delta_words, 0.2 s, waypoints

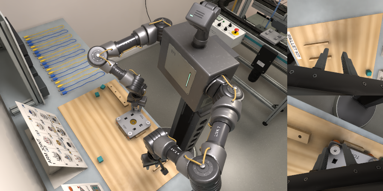R 33 1183 822, 0 100 0, 96 0 -30, 37. L 114 1094 420, 0 100 0, -96 0 -27, 35. Base. Camera 1250, 5 79 62, 100 -7 0

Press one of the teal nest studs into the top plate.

R left 2 up 5 away 1 tipaway 0 close 2 L right 0 B500500500
